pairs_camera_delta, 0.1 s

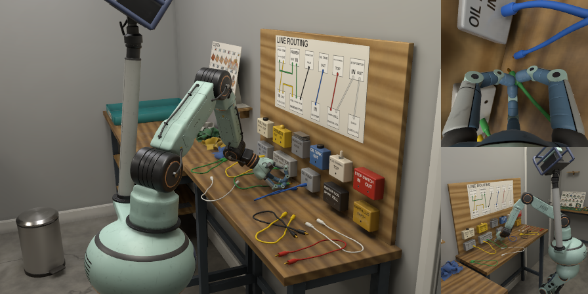R 262 146 1864, 83 55 12, -56 78 28, 6, tips 0 -8 129, 13 3 132, -12 3 132. Base. Camera 714, -2 -96 -29

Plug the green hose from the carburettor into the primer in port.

position x=+0 y=-11 z=-3 rotation rx=+0.1 ry=-0.5 rz=+1.5 grip=-6 thumb thumb_x=+0 thumb_y=+0 thumb_z=+0 index index_x=-14 index_y=-2 index_z=-9 middle middle_x=+14 middle_y=-2 middle_z=-9
